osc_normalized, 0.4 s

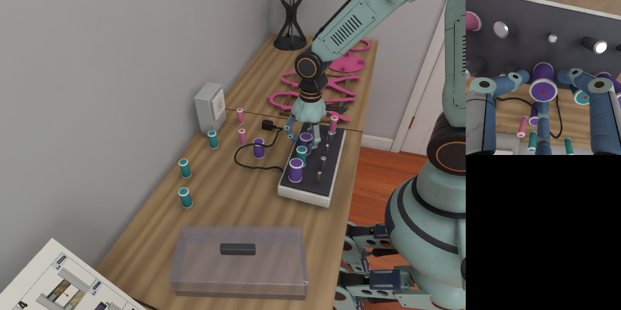R 307 -69 109, 0 0 -100, 35 94 0, 46, tips 0 -31 146, 27 15 146, -27 15 146. Base. Camera 193 627 716, 34 -64 -69, -92 -39 -9

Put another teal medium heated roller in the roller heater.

[0.043, 0.000, 0.151, 0.000, 0.000, 0.000, 0.30, 0.000, 0.000, 0.000, 0.000, 0.000, 0.000, 0.000, 0.000, 0.000, 0.000, 0.000, 0.000]
